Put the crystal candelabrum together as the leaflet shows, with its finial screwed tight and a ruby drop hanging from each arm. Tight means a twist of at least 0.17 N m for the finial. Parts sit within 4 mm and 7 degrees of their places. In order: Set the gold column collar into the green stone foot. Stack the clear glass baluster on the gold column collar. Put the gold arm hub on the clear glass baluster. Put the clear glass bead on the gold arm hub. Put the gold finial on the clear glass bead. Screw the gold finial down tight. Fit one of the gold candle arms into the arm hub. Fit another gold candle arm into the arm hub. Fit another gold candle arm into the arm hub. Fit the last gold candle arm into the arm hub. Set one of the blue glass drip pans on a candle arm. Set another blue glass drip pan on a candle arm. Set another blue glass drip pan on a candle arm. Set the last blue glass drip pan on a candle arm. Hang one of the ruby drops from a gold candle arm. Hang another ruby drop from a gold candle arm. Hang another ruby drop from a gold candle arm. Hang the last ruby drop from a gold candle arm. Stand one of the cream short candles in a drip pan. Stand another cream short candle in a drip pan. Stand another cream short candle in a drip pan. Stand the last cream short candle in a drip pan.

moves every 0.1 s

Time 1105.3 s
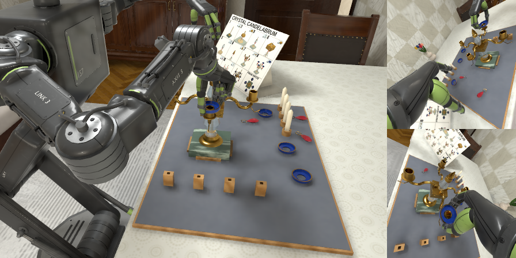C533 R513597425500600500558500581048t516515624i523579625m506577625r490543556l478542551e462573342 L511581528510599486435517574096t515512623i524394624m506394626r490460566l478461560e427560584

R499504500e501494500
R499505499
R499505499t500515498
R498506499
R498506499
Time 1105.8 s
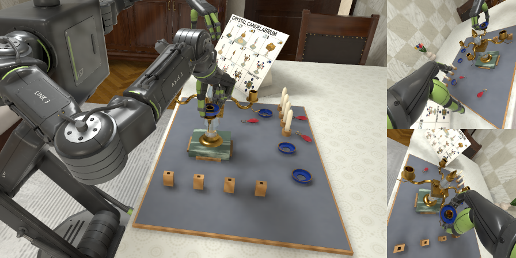C533 R513599425500600500558500581048t516515624i523579625m506577625r490543556l478542551e462573342 L511581528510599486435517574096t515512623i524394624m506394626r490460566l478461560e427560584

R499506499
R499505499
R499504499
R499503499
R499502499
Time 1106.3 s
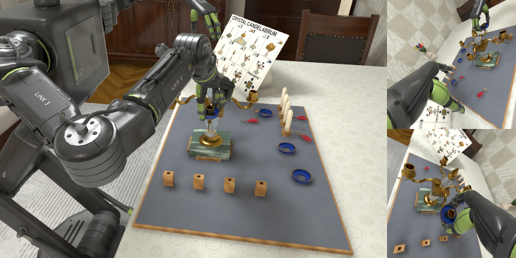C533 R513601425500600500558500581048t516515624i523579625m506577625r490543556l478542551e461574342 L511581528510599486435517574096t515512623i524394624m506394626r490460566l478461560e427560584

hold
R499501499t499515498
hold
hold
hold
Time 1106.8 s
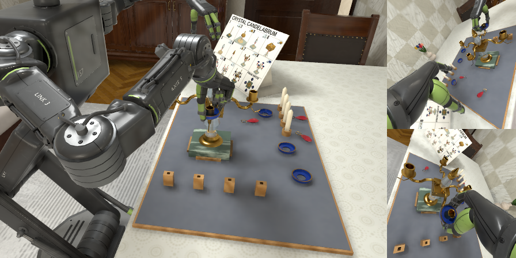C533 R513601425500600500558500581048t514515624i523578625m506577625r490543556l478542551e461574342 L511581528510599486435517574096t515512623i524394624m506394626r490460566l478461560e427560584

hold
hold
R499501498
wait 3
R498502500t501508499i500496499m500497499
Rt500499500i500499500m500499500
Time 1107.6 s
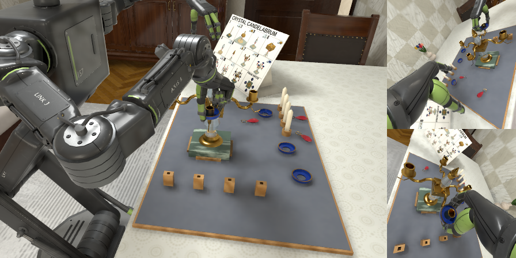C533 R513602425500600500558500581049t514514624i523579625m506577625r490543556l478542551e461574341 L511581528510599486435517574096t515512623i524394624m506394626r490460566l478461560e427560584

Rt500498500i500502500m500502500
R499502499t500496500i500504500m500504500
Rt500491500i500511500m500511500r500499502l500499501
Ri500510500m500510500r500500504l500498505
Rt501495500i500505500r500499504l500499504
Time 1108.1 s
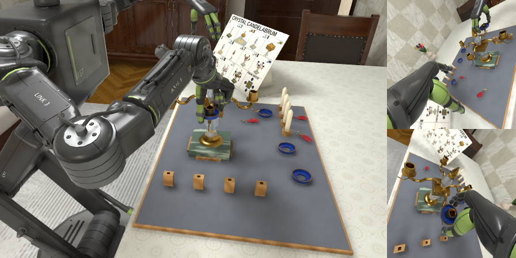C533 R513602425500600500558500581070t514505624i523590625m506588625r490543559l478540554e461574341 L511581528510599486435517574096t515512623i524394624m506394626r490460566l478461560e427560584

Rr500497504l501498504
Rr500498504l501499504
R499500499r500499505l501499504
R499497499
R499493499
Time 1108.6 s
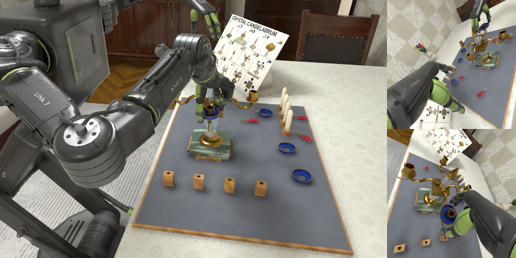C533 R513601425500600500558500581071t515504624i523590625m506589625r490540565l479539559e461574341 L511581528510599486435517574096t515512623i524394624m506394626r490460566l478461560e427560584

R499488499
R500484498
R502481496500502500500
R504482494500504500500
R507488489500508500500
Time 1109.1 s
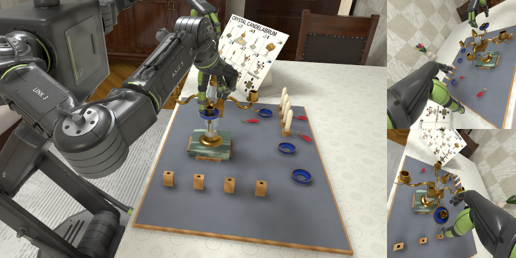C533 R514592423500600500562500579071t515504624i523590625m506589625r490540566l479539559e462570342 L511581528510599486435517574096t515512623i524394624m506394626r490460566l478461560e427560584

R510494484500511500500
R514496480500513500500
R515498478500514500500
R516500478500515500500
R517501478500515500500
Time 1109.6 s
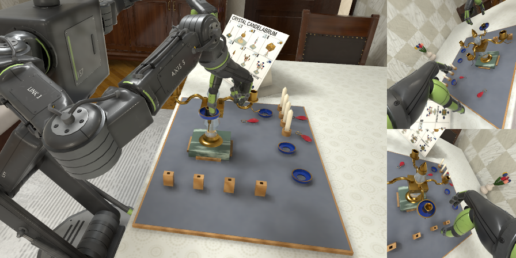C533 R523590412499600500580501560071t515504624i523590625m506589625r490540566l479539559e460568339 L511581528510599486435517574096t515512623i524394624m506394626r490460566l478461560e427560584

R517500479500515499500
R516500478499515499500
R515500478499515500500
R515500478500514500500
R514500481500513499500
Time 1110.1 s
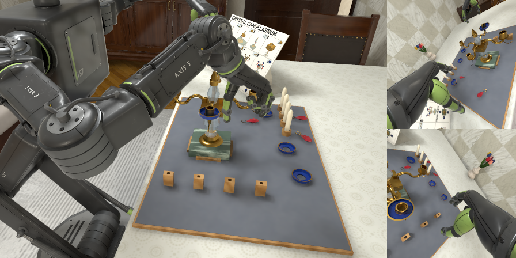C533 R532590400499600500593501536071t515504624i523590625m506589625r490540566l479539559e459567338 L511581528510599486435517574096t515512623i524394624m506394626r490460566l478461560e427560584

R512500483500511499500
R508501488500508500500
R504501492500505500500
hold
hold
hold
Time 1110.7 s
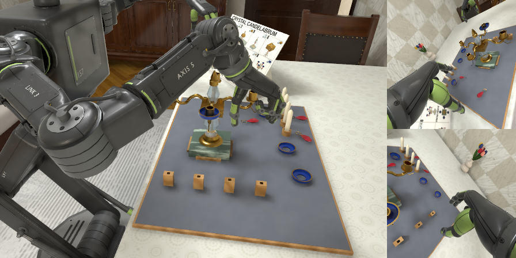C533 R535590396500600500596500526071t515504624i523590625m506589625r490540566l479539559e459566338 L511581528510599486435517574096t515512623i524394624m506394626r490460566l478461560e426560584

B501497505
B503490519
B506480537
B509472551
B510469556
